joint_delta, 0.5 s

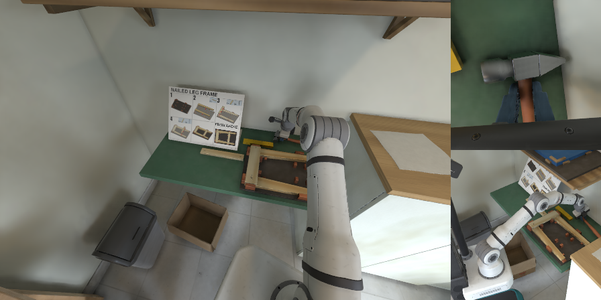R joints -19 60 62 -6 39 -74, 794 243 839, 33 5 -94, 93 13 34, 16. Torso joints 477. Base. Head 29 47. Camera -6 189 1508, 60 33 -73, 49 -87 0

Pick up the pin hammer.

R496399592496507511484 B500500500 E501500
